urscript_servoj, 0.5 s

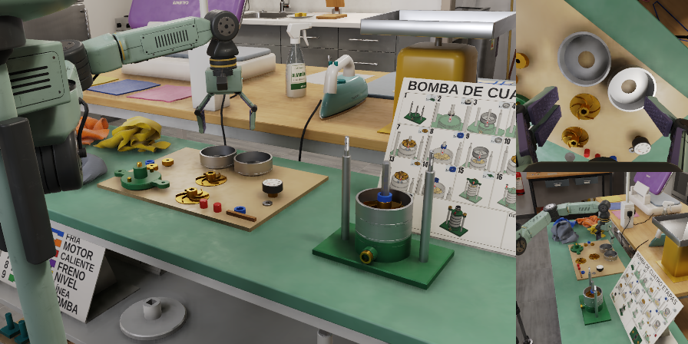R joints -52 101 84 80 79 97 115, 798 107 117, 0 -1 -100, 57 -82 0, 110. Torso joints 618. Base. Camera -210 -719 495, 75 55 -36, 58 -81 -4
servoj([-0.9033, 1.7683, 1.4726, 1.4011, 1.3834, 1.6978, 2.0132])
rq_move(22)
set_torso([0.618])
set_base([0.000, 0.000, 0.0000])

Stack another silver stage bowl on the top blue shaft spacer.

servoj([-0.9011, 1.7157, 1.5306, 1.2827, 1.4432, 1.6518, 2.0784])
set_base([0.000, 0.000, -0.0001])
